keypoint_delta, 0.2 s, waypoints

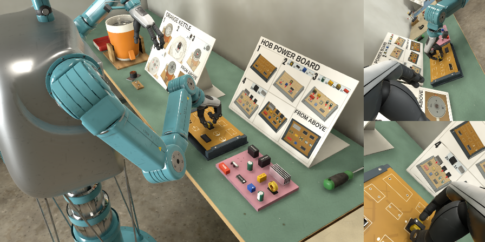R 42 752 995, 2 100 0, 86 -1 51, 10, tips 15 29 124, 15 66 125, 7 43 74. L -174 546 1246, 0 100 0, -80 0 59, 96, tips 15 12 123, 21 -106 124, 4 -106 125. Base. Camera 808, -5 60 80, 100 8 0

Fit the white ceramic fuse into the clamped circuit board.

R503485491505500502496500497t500504500i500496500m500500500 L500500500 B500500500
